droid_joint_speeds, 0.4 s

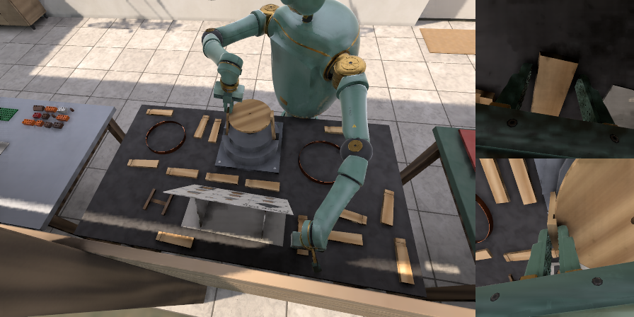R joints 102 3 -77 85 135 -135 -98, 487 27 242, 11 -8 -99, -75 65 -13, 11. L joints 88 56 -104 38 -99 82 6, 524 603 13, 0 0 -100, 76 -65 0, 56. Torso joints 267. Base. Camera 774 647 943, -23 -47 -85, -85 53 -6

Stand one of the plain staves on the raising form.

[0.01, 0.00, -0.01, 0.01, 0.00, 0.00, 0.01, 0.78, 0.00, 0.01, 0.00, 0.02, 0.00, -0.01, 0.01, 0.73, 0.000, 0.000, 0.000, 0.000]
